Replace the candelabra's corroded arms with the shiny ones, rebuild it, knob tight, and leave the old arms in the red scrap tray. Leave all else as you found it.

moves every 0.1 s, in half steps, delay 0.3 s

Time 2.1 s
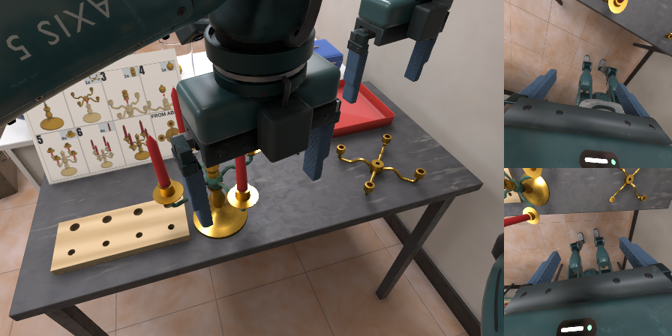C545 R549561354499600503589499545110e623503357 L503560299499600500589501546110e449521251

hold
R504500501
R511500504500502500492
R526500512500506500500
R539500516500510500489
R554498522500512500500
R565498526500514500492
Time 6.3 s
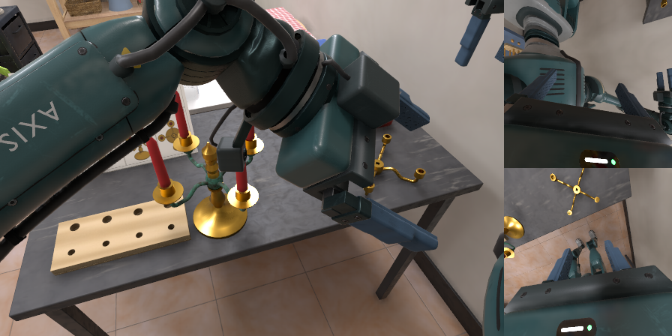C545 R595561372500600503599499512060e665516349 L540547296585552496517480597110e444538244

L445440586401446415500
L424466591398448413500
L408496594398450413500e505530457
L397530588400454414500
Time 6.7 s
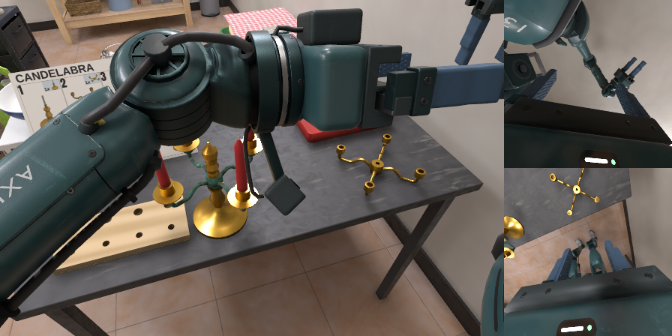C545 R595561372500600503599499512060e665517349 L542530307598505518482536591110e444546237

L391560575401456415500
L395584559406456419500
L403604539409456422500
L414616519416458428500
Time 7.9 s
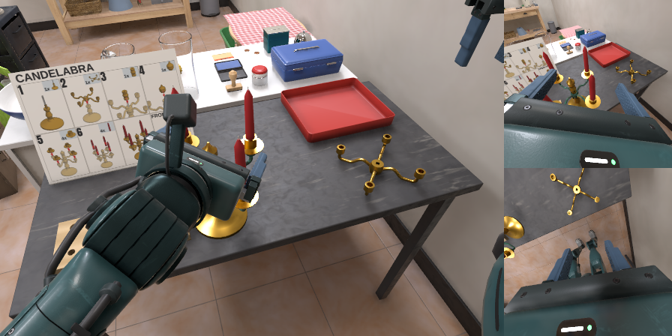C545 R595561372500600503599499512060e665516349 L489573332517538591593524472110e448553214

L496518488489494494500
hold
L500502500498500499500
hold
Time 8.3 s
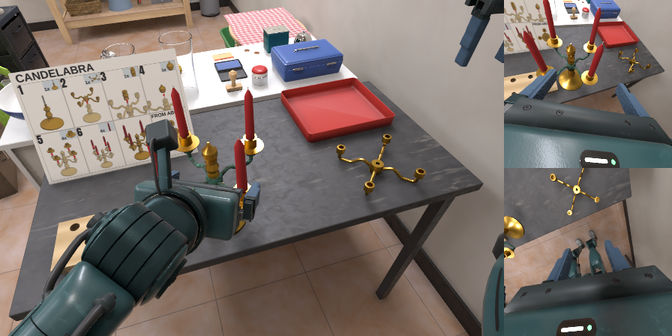C545 R595561372500600503599499512060e665516349 L486584326513556582598503483110e448552212

hold
B501500502
B508497511
B520492528
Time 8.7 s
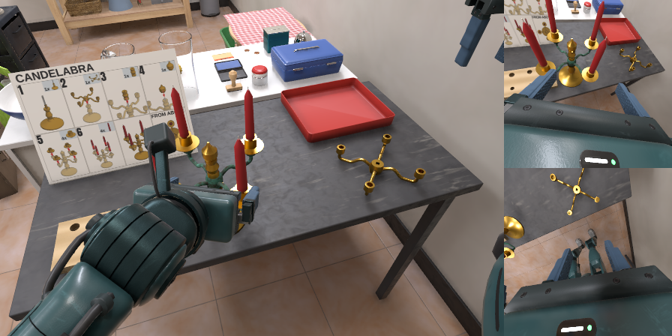C545 R595561372500600503599499512060e665516349 L486585325513557581599501484110e448552212

B533488545
B542486557
B546484562
B544485560
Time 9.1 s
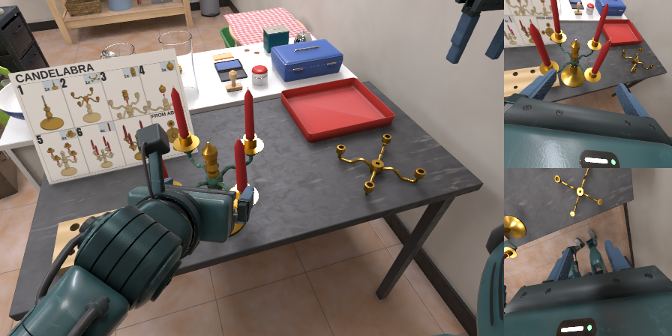C545 R590560376500600503599500516060e661516357 L483585325509557582599502487110e450552211

B538487552
B528490539
B515495521
hold
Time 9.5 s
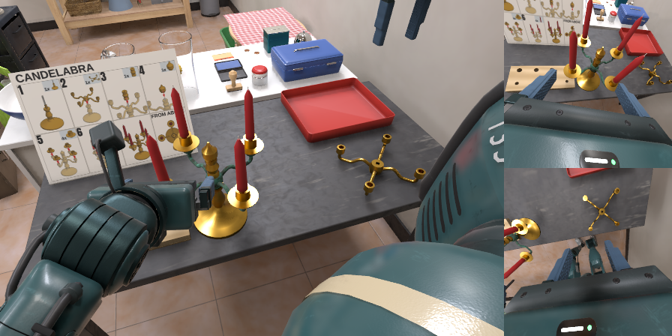C545 R566561395500600503595499531060e637516390 L469585327497557582600501503110e455552208

hold
hold
hold
hold
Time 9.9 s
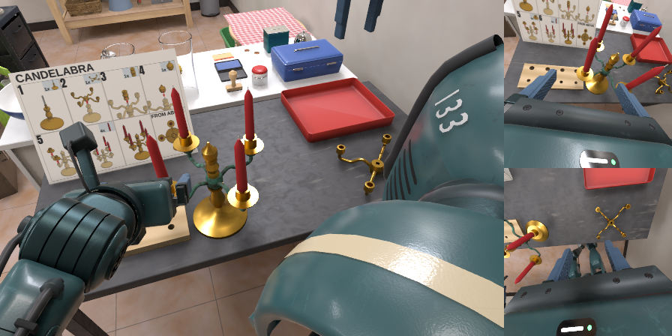C545 R550561404500600502591499541060e624516403 L460585327489558581599501513110e458552207

hold
hold
R500504500 L500504500
R500516500e500516500 L500516500e500516500
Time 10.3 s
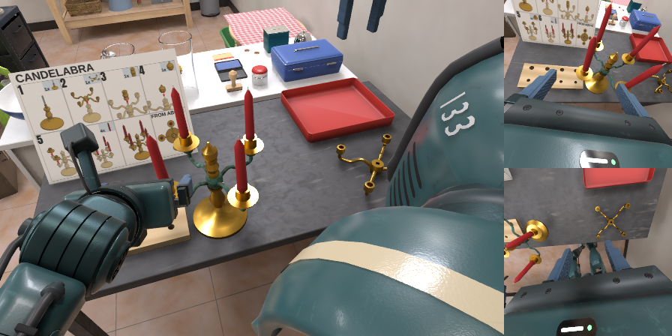C545 R551561403499600503592499540060e625516402 L461585327489557581599502513110e458552207

R500530500e500532500 L500530500e500532500
R500542500e500542500 L500542500e500542500
R500552500e502546501 L500552500e500544500
R500552500e502546501 L500552500e500544500
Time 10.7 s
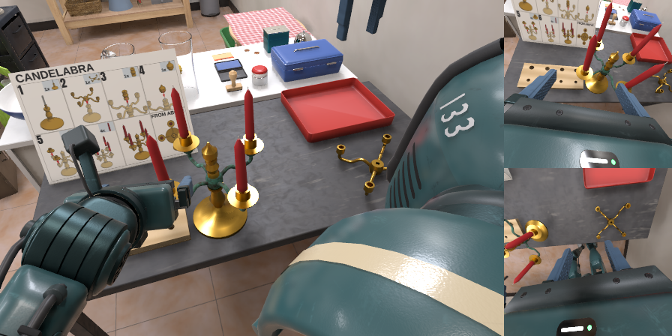C545 R551563403499600503592499540060e625518402 L461587327489557581599502513110e458553207

R500544500e500542500 L500544500e500542500
R500540500e500542500 L500540500e500542500
R500538500e500540500 L500538500e500542500
R500538500e500540500 L500538500e500540500
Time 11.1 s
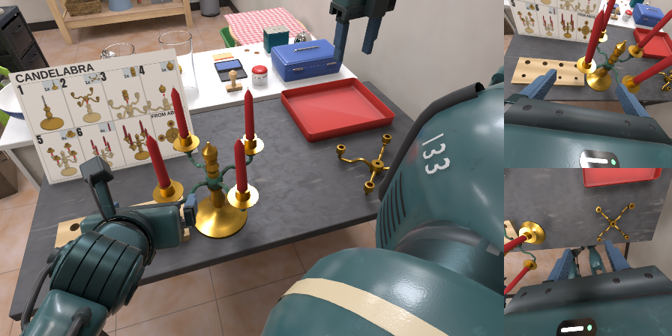C545 R551573403499600503592499540060e625528402 L461598327489557581599501513110e458562207

R500536500e500538500 L500536500e500538500
R500528500e498534499 L500528500e500536500
R500514500 L500514500
L500504500
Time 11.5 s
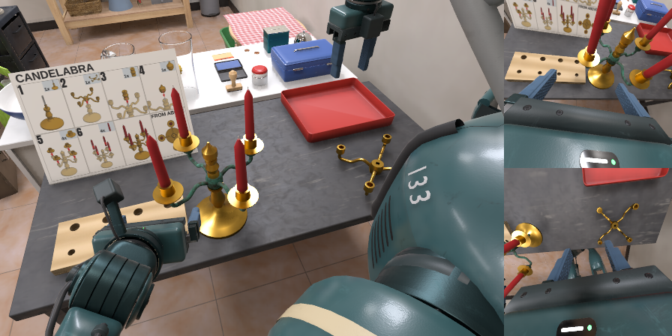C545 R551581403499600503592499540060e625537402 L461605327489557581599502513110e458572207

hold
hold
hold
L499502504500500500496
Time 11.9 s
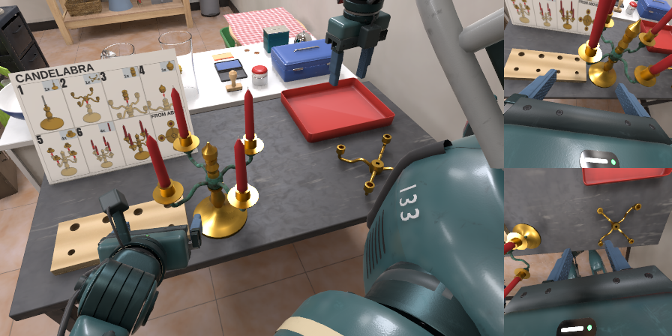C545 R551586403499600503592499540060e625541402 L461610327489557581599502513110e458576207

L498502509500500500485
L497502518
L497502528500500500480
L493502535
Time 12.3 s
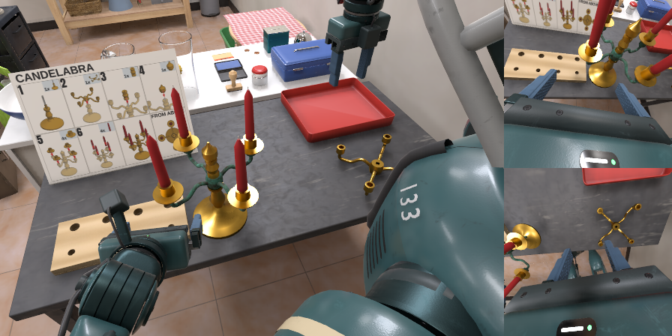C545 R551586403499600503592499540060e625541402 L461610327489557581599502513108e457577208

L493502540500500500475
L493504542
L493502542500498500486
L494502538
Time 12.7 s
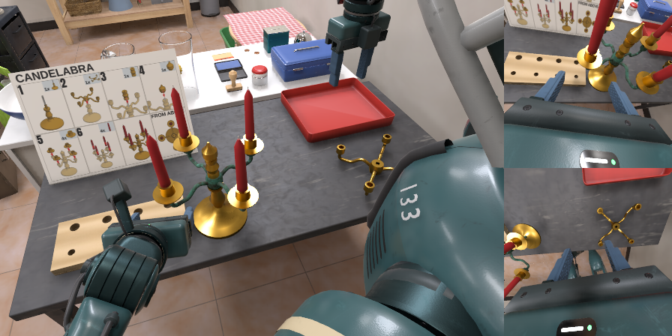C545 R551586403499600503592499540060e625541402 L460611333489557581599501513078e455582214

L495502534502500501495
L496502532
L497502530500500500497
L495502526
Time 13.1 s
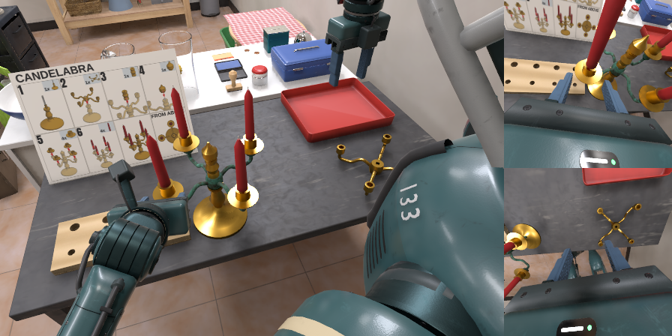C545 R551586403499600503592499540060e625541402 L458611342488558581599501514056e451589224

L496502522
L499500514
L500500507
L498500503
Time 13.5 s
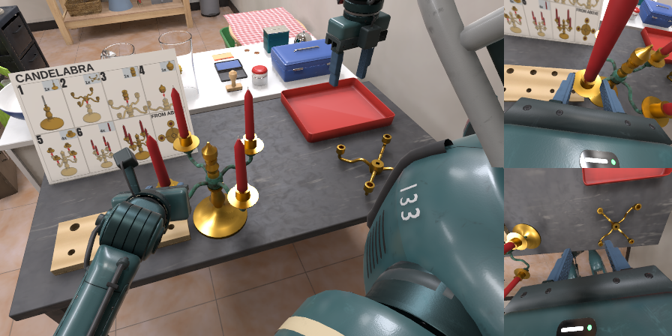C545 R551586403499600503592499540060e625541402 L457612348488557581599501513048e450593231

L499500502500500500503
hold
L500500500500500500496
hold
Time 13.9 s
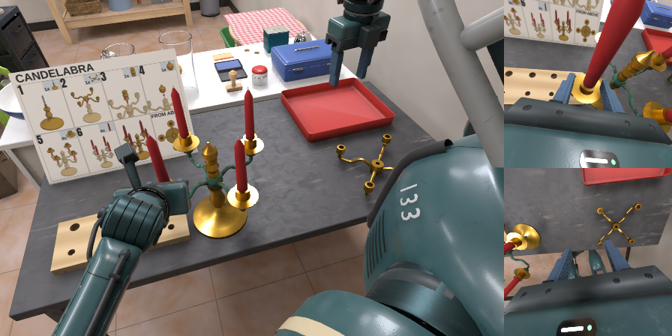C545 R551586403499600503592499540060e625541402 L457612350488557581599502513048e450594233

hold
hold
L503502500500500500486
L503502500500500500460
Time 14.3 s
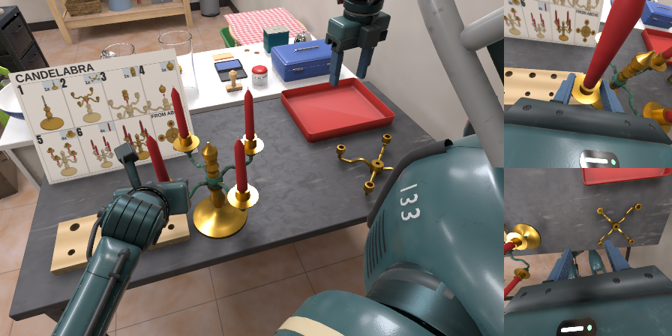C545 R551586403499600503592499540060e625541402 L457612351488557581599502513047e450594233

L503502500500500500462
L500502500
hold
hold
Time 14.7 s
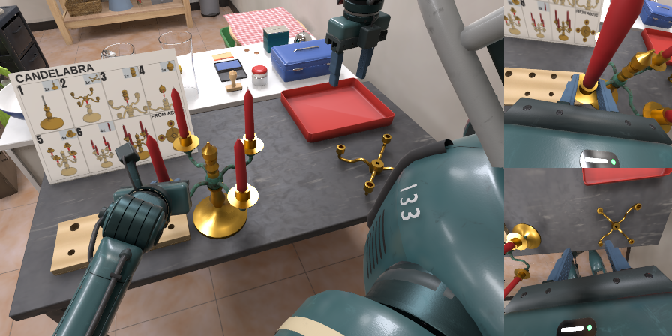C545 R551586403499600503592499540060e625541402 L457612350488557581599502513033e450594233

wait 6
L500500500
L500498500
L500494500
L500490500
L500486500
L500486500
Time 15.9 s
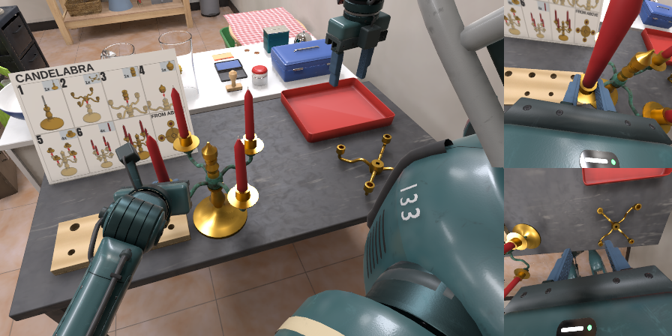C545 R551586403499600503592499540060e625541402 L457612350488557581599502513028e450594233

L500488500
L500486500
L500486500
L500488500
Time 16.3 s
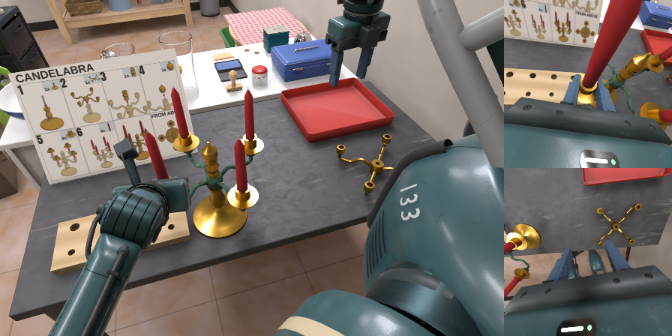C545 R551586403499600503592499540060e625541402 L457610350488557581599502513028e449593233

L500488500
L500488500
L502488501
L502490501
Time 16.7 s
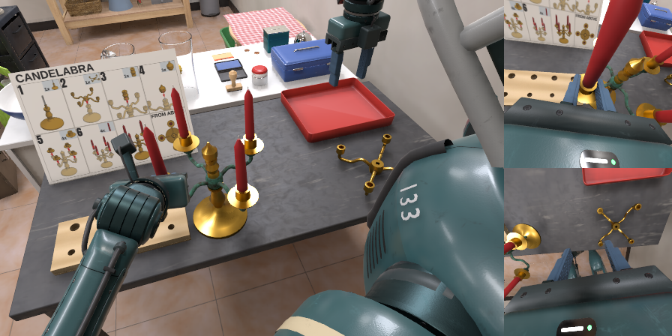C545 R551586403499600503592499540060e625541402 L457608350488557581599502513028e449592234

L500494500
hold
hold
L494498498
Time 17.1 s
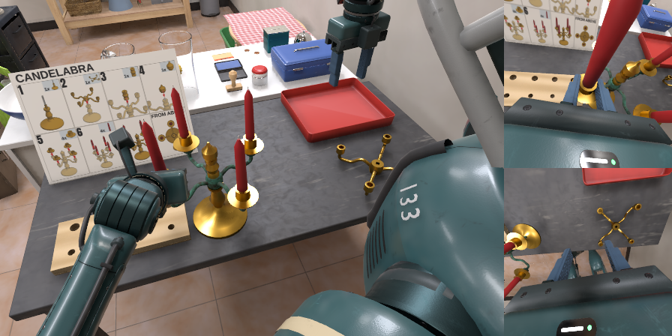C545 R551586403499600503592499540060e625541402 L457605351488557581599502513028e448592235

L485498496
L469498494500498500500
L456498492501496498500
L446500489500496500500
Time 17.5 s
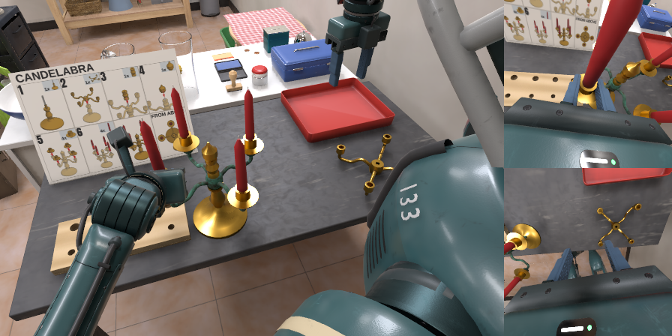C545 R551586403499600503592499540060e625541402 L457605350488557581599502513028e448591234

L438504486500496500500
L432512486500494500500
L430520487500494500500
L431528488502494501500
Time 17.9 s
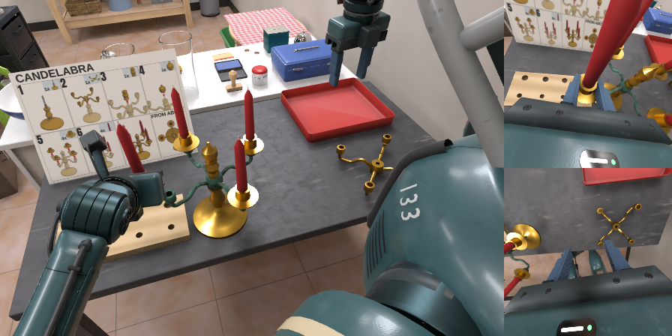C545 R551586403499600503592499540060e625541402 L448605349487557581599501515028e449590231

L434534488502494501500
L437538487500494500500
L437538487500492500500
L436540489500492500500
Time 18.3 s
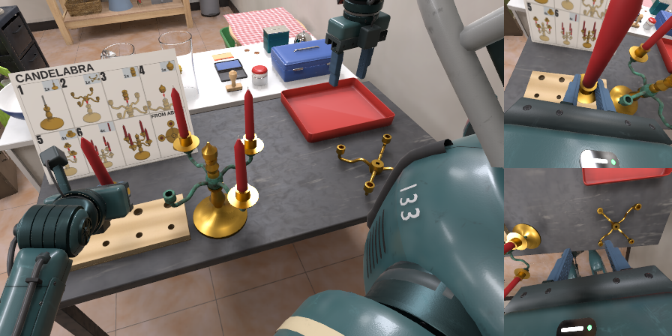C545 R551586403499600503592499540060e625541402 L431610345483557580598501520028e450589228

L434540490500494500500
L434538490500494500500
L436538489499494502500e496506512
L437540487499494502500
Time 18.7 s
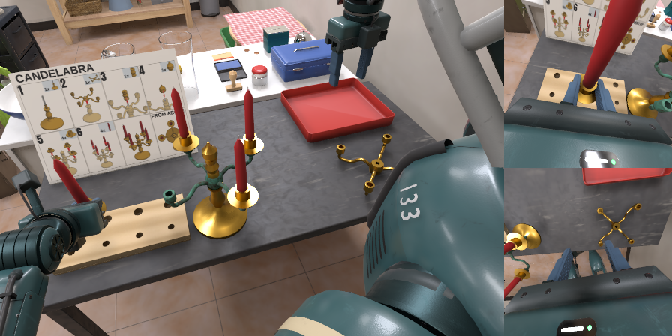C545 R551586403499600503592499540060e625541402 L418618343480557580597501524028e450591227

L440540490500494500500
L454542491500494500500
L468542493
L482540497
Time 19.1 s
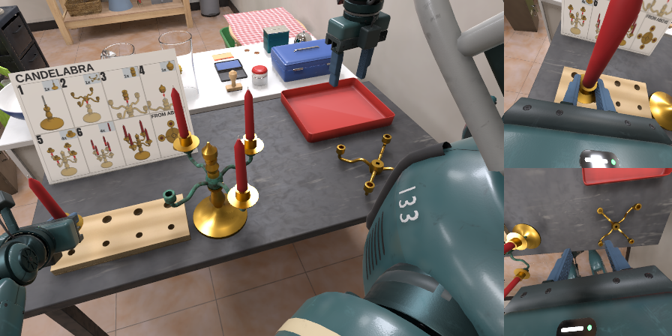C545 R551586403499600503592499540060e625542402 L402628341476557578596501529028e450593230

L492540497
L498534499
L500528500
L502520501
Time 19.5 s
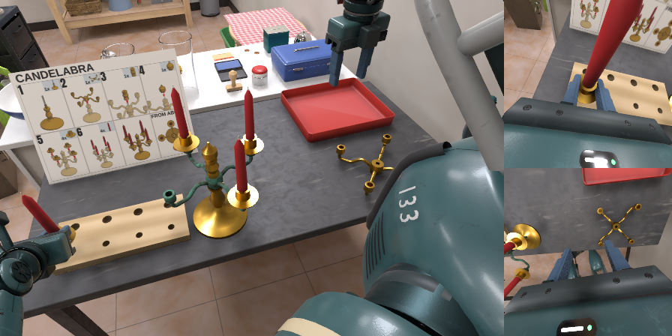C545 R551586403499600503592499540060e625542402 L396637339474557578595501531028e450597233

L500512500
hold
hold
hold
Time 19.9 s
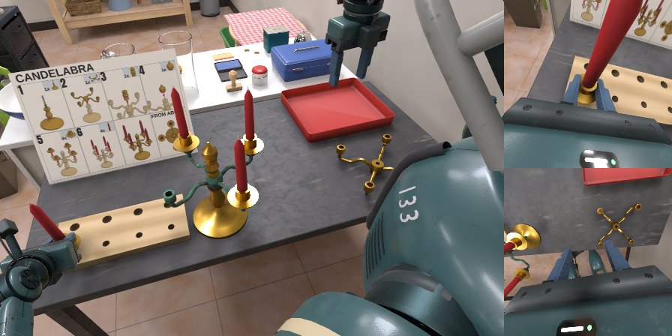C545 R551586403499600503592499540060e625542402 L396643339474557578595501531028e451600235

L500500500
hold
L500502500
L501504498
L501506498
L501508498
L500510500
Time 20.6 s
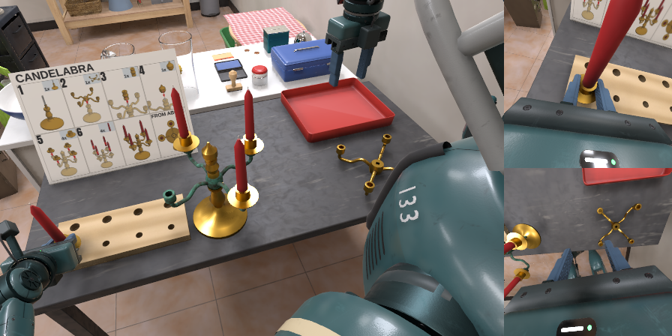C545 R551586403499600503592499540060e625542402 L396644339474557578595502531028e451600235

L500508500
L500508500
L500508500
L500510500
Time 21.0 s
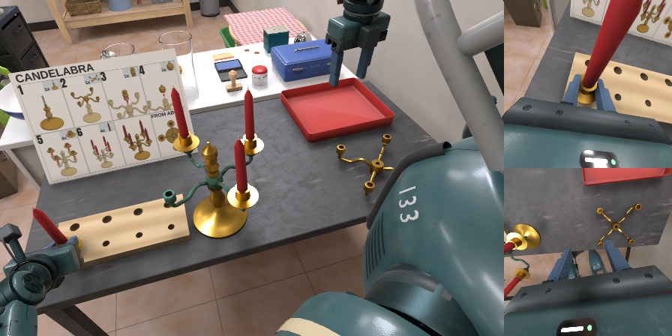C545 R551586403499600503592499540060e625542402 L396646339474557578595501531028e452601235

L500510500
L502510501
L500508500
L501510498
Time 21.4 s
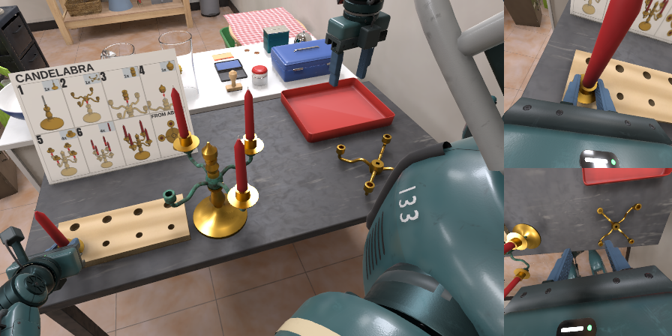C545 R551586403499600503592499540060e625542402 L396648339474557578595501531028e452602235

L500500500
L501500498
hold
hold
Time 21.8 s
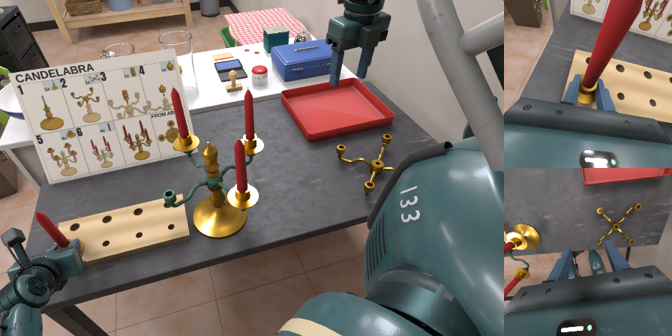C545 R551586403499600503592499540060e625541402 L396648339474557578595502531028e452603236

hold
hold
L500500500500500500519
hold
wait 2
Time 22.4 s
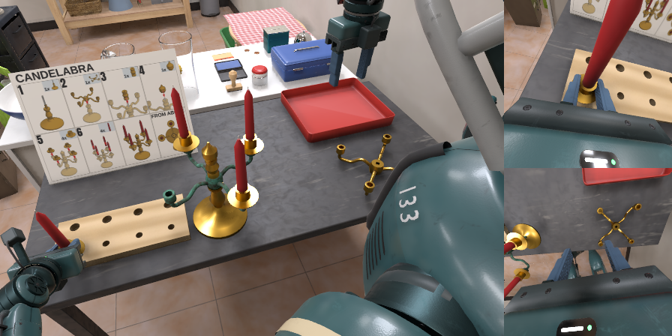C545 R551586403499600503592499540060e625542402 L396648339474557578595502531028e452602236

hold
hold
hold
hold
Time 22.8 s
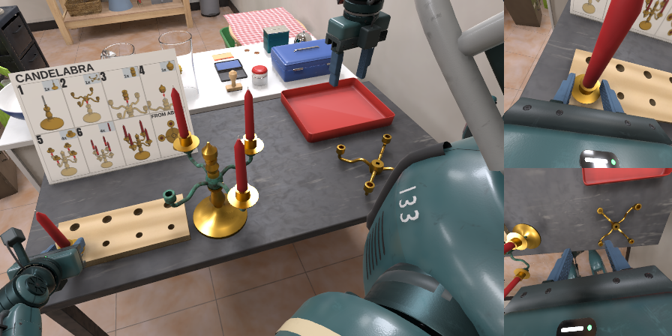C545 R551586403499600503592499540060e625542402 L396648339474557578595502531047e452602236

L502500494
L505498486
L508496476
L511492466
L517486460500502500500
L523476463500504500500
L534458481501514498500
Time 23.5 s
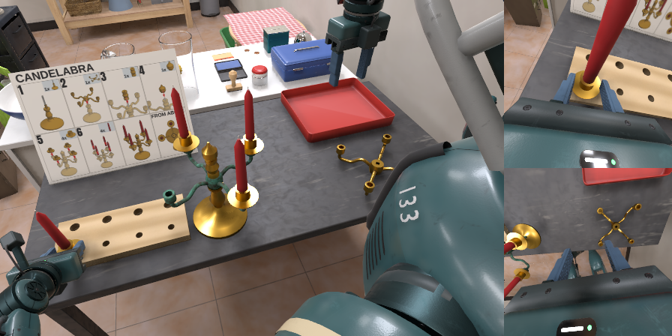C545 R551586403499600503592499540060e625542402 L397648336474557578595502531047e453601232

L543440503501524498500
L546432515500528500500
L546428519500528500500
L549428522500528500500
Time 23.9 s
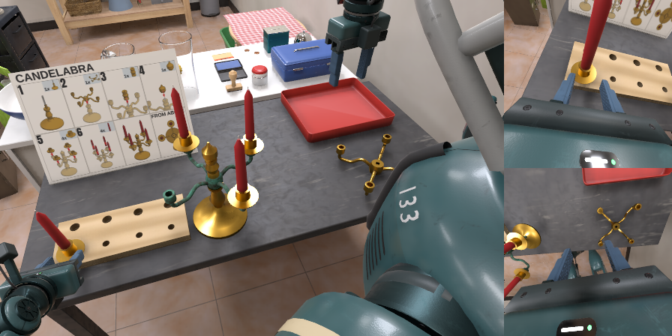C545 R551586403499600503592499540060e625542402 L402642329478557579596501526047e454596223

L551428521500528500500
L550432523500528500500
L551436529500528500500
L552448537501526498500e486494535
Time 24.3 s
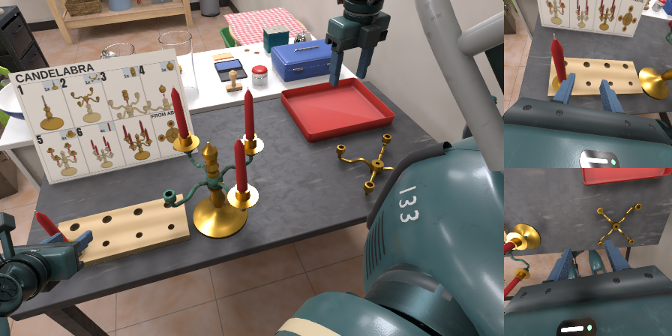C545 R551586403499600503592499540060e625542402 L411629332492557582600501508047e453593223

L553460545501524498500
L558476556500520500500
L559490565500518500500
L558498566500518500500
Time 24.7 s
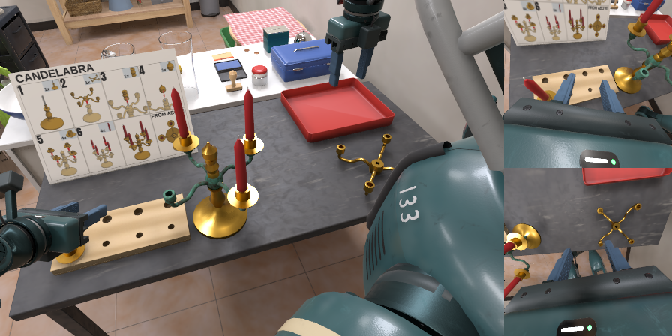C545 R551586403499600503592499540060e625541402 L424613339512557581599501485047e450591228

L555502567500516500500
L555502567500514500500
L555500567500516500500e496504565
L553502565500516500500
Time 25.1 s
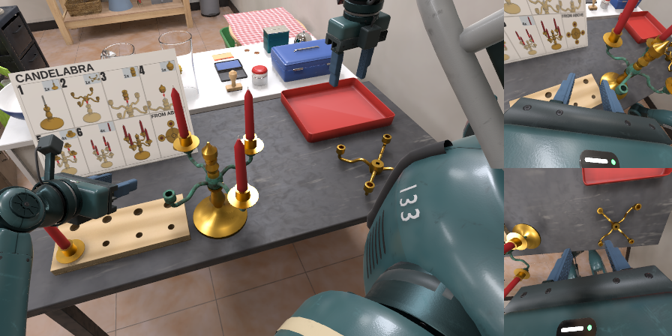C545 R551586403499600503592499540060e625541402 L437610353524557579595501470047e448594240

L550502563500514500500
L539502552
L525502539
L517504533
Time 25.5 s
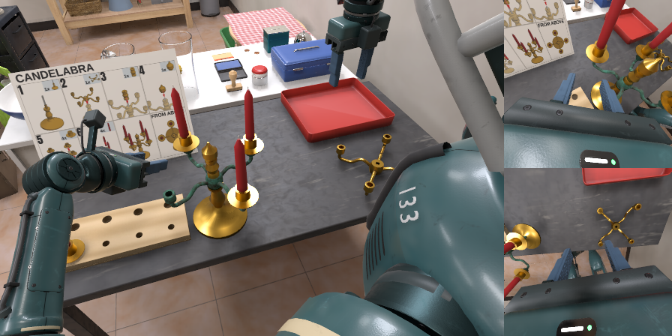C545 R551586403499600503592499540060e625542402 L448610366532557576592501460047e447595255

L517504533
L517502533
L517502533
L515504529
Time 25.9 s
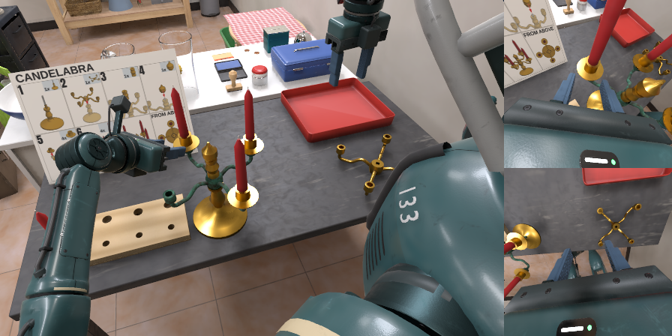C545 R551586403499600503592499540060e625542402 L455611377536557574590501456047e449596265

L512504524
L508500519
L504500511
L502500504
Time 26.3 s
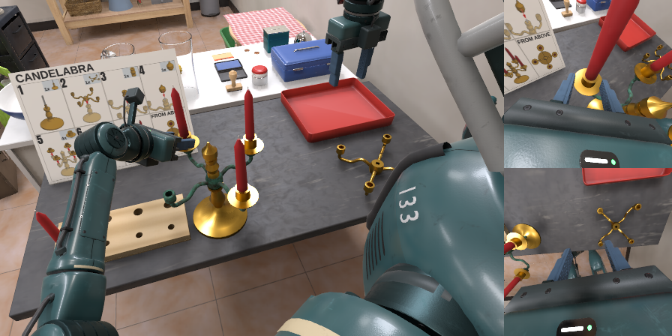C545 R551586403499600503592499540060e625542402 L459612385535557574590501456047e450597272

hold
hold
L504500498500500500491
L507500498500500500460
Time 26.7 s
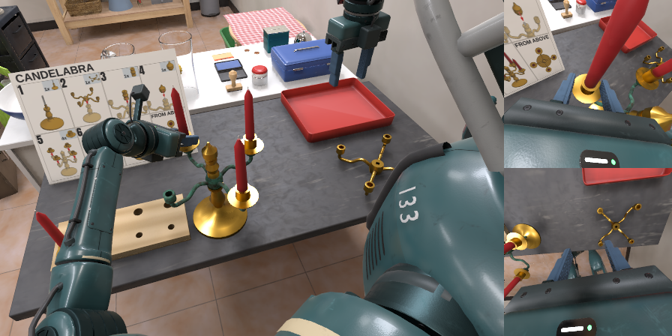C545 R551586403499600503592499540060e625542402 L461612388535557574590501456047e451597274

L504500498500500500460
L501500498
hold
hold
